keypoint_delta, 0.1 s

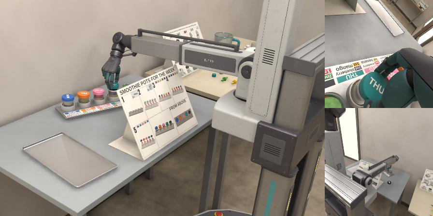R -198 817 1934, 0 100 0, -36 0 -93, 51, tips 15 13 122, 24 79 123, 6 79 123, -8 28 64, -17 31 56. Base. Camera 914, 3 44 90, 100 -6 0

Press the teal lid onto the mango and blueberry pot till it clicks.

R500504499495501486505501515t501521496i499488499m500487497r500500498l501500501 B500500500
